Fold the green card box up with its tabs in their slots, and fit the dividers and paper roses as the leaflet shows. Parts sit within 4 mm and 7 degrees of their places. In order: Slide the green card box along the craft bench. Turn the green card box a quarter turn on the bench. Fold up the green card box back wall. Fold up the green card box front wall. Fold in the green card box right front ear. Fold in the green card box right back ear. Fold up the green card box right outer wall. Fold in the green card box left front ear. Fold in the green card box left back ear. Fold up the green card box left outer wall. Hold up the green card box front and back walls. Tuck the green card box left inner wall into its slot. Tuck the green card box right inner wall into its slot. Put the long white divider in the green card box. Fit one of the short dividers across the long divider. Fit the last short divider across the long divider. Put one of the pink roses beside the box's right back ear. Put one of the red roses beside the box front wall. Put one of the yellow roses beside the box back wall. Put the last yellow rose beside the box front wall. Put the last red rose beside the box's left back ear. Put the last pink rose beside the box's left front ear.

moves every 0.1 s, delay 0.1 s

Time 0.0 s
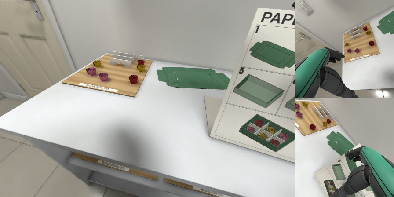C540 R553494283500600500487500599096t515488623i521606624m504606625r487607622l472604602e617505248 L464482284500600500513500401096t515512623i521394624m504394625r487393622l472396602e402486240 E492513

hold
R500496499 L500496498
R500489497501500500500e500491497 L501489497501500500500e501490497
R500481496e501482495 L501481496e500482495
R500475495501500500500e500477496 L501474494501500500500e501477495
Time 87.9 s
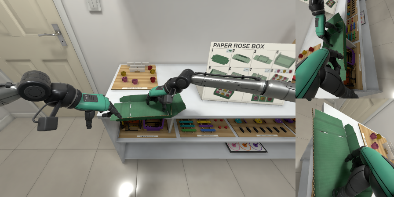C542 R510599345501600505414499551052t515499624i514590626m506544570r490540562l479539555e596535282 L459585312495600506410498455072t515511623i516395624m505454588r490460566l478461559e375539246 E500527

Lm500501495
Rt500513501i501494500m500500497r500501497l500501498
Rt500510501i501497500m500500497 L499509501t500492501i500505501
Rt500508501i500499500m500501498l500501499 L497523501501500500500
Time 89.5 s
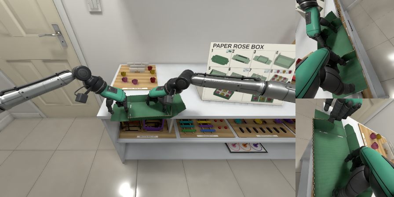C542 R510600346501600505414499551053t515499624i515589626m506544572r490541564l479539557e596535282 L468595334495600500401495484027t516482626i516424629m506457572r491460563l479461557e391547271 E500527

Ri500502500 L516504489t499528500i499466495
Rl500500501 L509503492i499463491
L504497497i500477490r499500502l500500501
Rt500502501m500500501r500500501 L499488501i500498497l500500501e499492501
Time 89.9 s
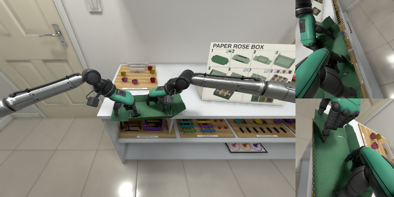C542 R510600346501600505414498551053t515499624i515590626m506544572r490541564l479539558e596535282 L476596330495600500402495483056t515500625i515402626m506457574r491460565l479461559e393548273 E500527

L497478505i500508503
Ri500503499 L497470507i500510505
Rt500504501i500501500 L492473513499498500500
Rt500509501i501496500m500500498r500500498l500500499 L482486524499495500500
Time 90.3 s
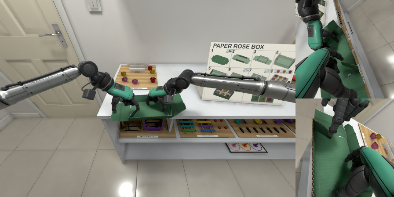C542 R510600346501600505414499551053t515499624i515590626m506544573r490541565l479539558e596535282 L475587331495600500402495483058t515502625i515402625m506457574r490460566l479461560e393544273 E500527

Rm500500497r500500497l500500497 L475495533500494500500i500501500
Rt501511500i501492500m500500497 L471497535500493500500
Ri500494501m500500497r500500497l501501498 L472497536499491500500
Rt500508501i500497501m500500497r500500497l501501498 L474501536498489501500e508495508
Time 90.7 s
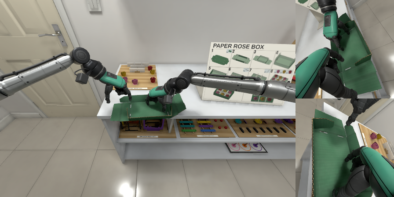C542 R510600346502600505414499551053t515499624i515590626m506544570r490541562l478539556e595535282 L465583343496600499403495475057t515502625i515404625m506457574r490460566l479461560e394543275 E500527

Rt500507501i500498500m500500497 L478506533497489501500
Rt500505501i500499500m500500499r500501499l500500499 L482510529494488500500
Rt500504501i501500500m500500501r500501501l500500501 L488517521493491500500
Ri500501500m500500502r500500502 L495523510496496501500
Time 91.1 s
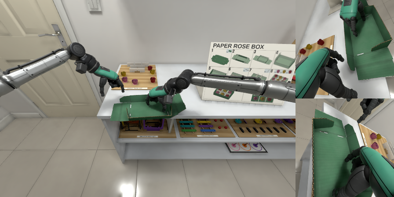C542 R510599346502600505414499551053t515499624i515590626m506544567r490541560l479540554e596535282 L455584357496600492409493459057t515502625i515404625m506457574r490460566l479461560e399542279 E500527

Rt500504501m500500503r500499502l500500502 L499525502498499501500
Rt500504500r500499502l500499502 L499523499498500500500
Rt500505500i501500500 L497517493499503499500
Rt500506500i500499500 L494507484500510499500
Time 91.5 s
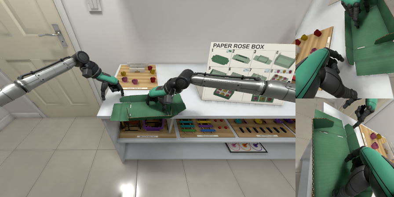C542 R510599346502600505414499551053t515499624i515590626m506544570r490540562l479540556e595535282 L454594359496599486410490457057t515502625i515404625m506457574r490460566l479461560e402546281 E500527

Rt500505501m500500499r500501499l500500499 L497500477501515499500e487499490
Rt500504501i500501500 L507497475502516499500
Rm500500501r499500500l501500500 L519497477504514499500
Ri500502500 L530498483505510499500
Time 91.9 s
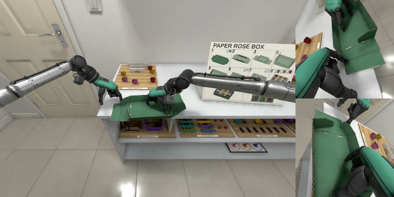C542 R510599346501600505414499551053t515499624i515590626m506544570r490541562l478539556e596535282 L453595351496599488405492471057t515502625i515404625m506457574r490460566l479461560e397546277 E500527

Rt500503500r500500502l500500501 L535500492505506500500
Rm500500501l500500501 L535503502505503500500
Rm500500501l500500501 L530504510504500500500
Ri500502500 L522505516e518499514
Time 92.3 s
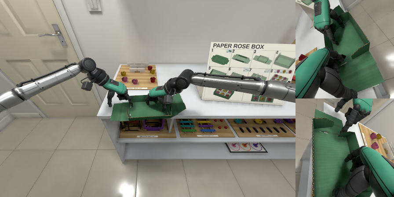C542 R510599346501600505414499551053t515499624i515590626m506544571r490541563l478539557e596535282 L467595346495600498401495484057t515502625i515404625m506457574r490460566l479461560e399548278 E500527

Rm500500501r500499501l500500501 L515504516500500500500
L508502512
Rt500502501m500500501 L503496506
L499487500
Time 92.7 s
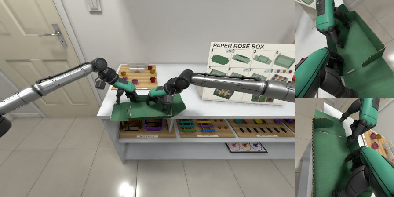C542 R510599345501600505414499551053t515499624i515590626m506544572r490540564l478539558e596535282 L474596351495600499402494484057t515502625i515404625m506457574r490460566l479461560e406547283 E500527

L497477496
Rt500504501 L496470495
Rt500508501i500497500m500500499r500500499l501500499 L497474497
Rt500510501i500494500m500500497r500500497l501501497 L499488499
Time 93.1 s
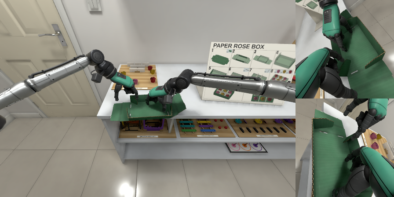C542 R510599346502600505414499551054t515499624i515591626m506544573r490540565l478539558e596535282 L474587350495600499402495483057t515502625i515404625m506457574r490460566l479461560e404544282 E500527

Rt501511500i501493500
Rm500500497r500500497l500500498
Rt501508501i501497501m500500497r500500497l500500498
Rt500506501i500499500m500500497r500501498
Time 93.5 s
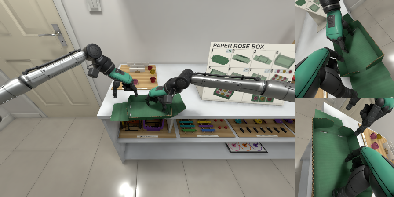C542 R510599346502600505414499551052t515499624i515589626m506544570r490540561l479540555e595535282 L473584349495600499402495483057t515502625i515404625m506457574r490460566l479461560e403543282 E500527

Rt500505501i501500500
Rt500504501i500501500m500500501r500501501l500500501 L500502502
Rm500500502r500500502l500500502
Rt500503500i500502500m500500503r500500503l500500502
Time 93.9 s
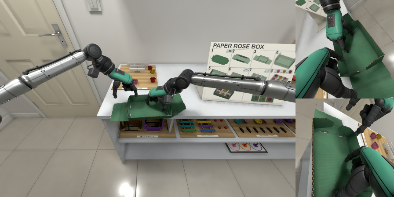C542 R510599346502600505414499551052t515499624i515589626m506544567r490541560l479540554e596535282 L473584349495600499402495484057t515502625i515404625m506457574r490460566l479461560e403543282 E500527

Rm500500503l500500502
Ri500503500r500500502
Rm500500502l501499502 L498501500500501499500t500498500i500503500
Rr500500501 L488502494501504493500i500504501r500500499
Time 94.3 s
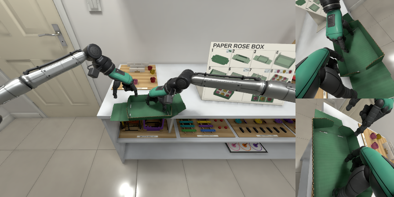C542 R510599346501600505414499551052t515499624i515589626m506544571r490541563l478540557e596535282 L473584349495600499401495484057t515502625i515404625m506457574r490460566l479461560e403543282 E500527

Rt500502501m500500501r500500501 L478503487501506487500t500488501i500513501m500500498r500500497l500500498
Rm500500501 L472507478501506484500t500497500i500504499m500500501r501500500l501500500e467512469
L473511472501504483500t500498498i500503494r500500501e465511462
Rt500505501i500499500 L478519467501502484500t500497493i500501492l500500501
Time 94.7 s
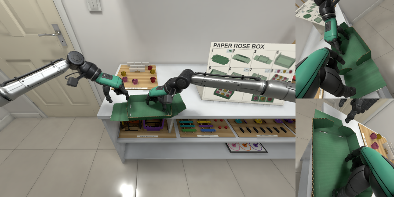C542 R510599345502600505414499551054t515498624i515591626m506544572r491541564l479539558e596534282 L465585342514599501401514491045t515495625i515414625m506457574r490460565l479461559e394547273 E500527

Rt500509501i501496500m500500499r499500499l500501499 L483526465501501485500t500496493i500503492
Rt500511501i501493500m500500497r499500497l500500498 L490531473500500485500t500497493i500503493
Rl500500497 L497533484500500487500t500495491i500504492
Rt501509501i501496501m500500497r500500497l500500498 L503530494500500492500t500494496i500502500m500500499
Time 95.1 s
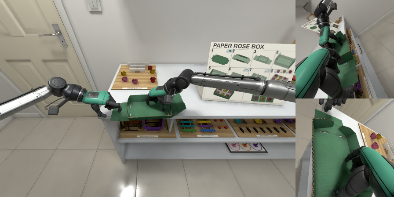C542 R510599346502600505414499551052t515499624i515589626m506544571r490541562l479539557e596535282 L459596329536593503407536493039t515491617i515418615m506457575r490460566l478461560e382553257 E500527

Rt500507500i500499500m500500497r500501497l501501498 L507522500t500489498i501509499m500500497r500500498l501500498
Rt500505500i500501500r500501498l500501499 L513511502t500499499i500501499m500499500r500500499l501500500
Rr500501500 L517503502t500495498i501506496m500500499r500500498l500500499
Rt500504501i500502500m500500502r500500502l500500501 L512494502t500492498i501508497m500500497r500500497l500500498e502497505
